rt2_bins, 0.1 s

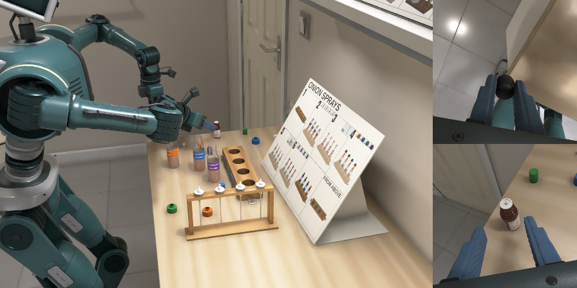R 504 195 909, 67 47 -57, 57 -82 0, 46. L 335 274 933, 0 0 -100, 27 -96 0, 21. Base. Camera 301 -1313 1575, 14 89 -44, 98 -17 -4

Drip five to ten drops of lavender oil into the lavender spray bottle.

0 128 128 128 128 128 128 149 128 128 128 128 128 128 254 128 128 128
